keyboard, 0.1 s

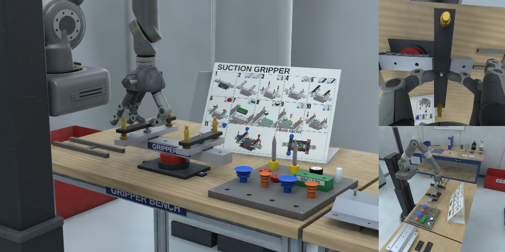R -127 436 1822, -1 100 0, -79 0 61, 25, tips 0 -26 157, 30 108 170, 0 22 159, -30 96 176. Base. Camera 555, 0 24 97, 100 1 0

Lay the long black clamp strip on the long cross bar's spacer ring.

> f4 x15
